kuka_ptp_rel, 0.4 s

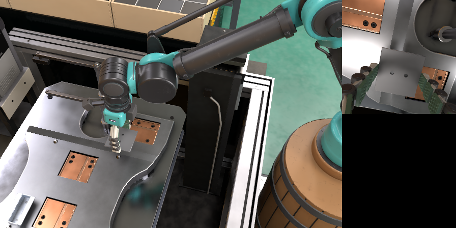R joints -16 33 121 0 87 16, 879 148 92, 5 1 -100, 0 -100 -1, 74. Camera 582 676 990, 16 -58 -80, -96 -26 0

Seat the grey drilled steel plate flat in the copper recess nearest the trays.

PTP_REL {A1 3.52, A2 -3.60, A3 3.03, A4 0.17, A5 -0.03, A6 -3.52}
GRIP(63.3)
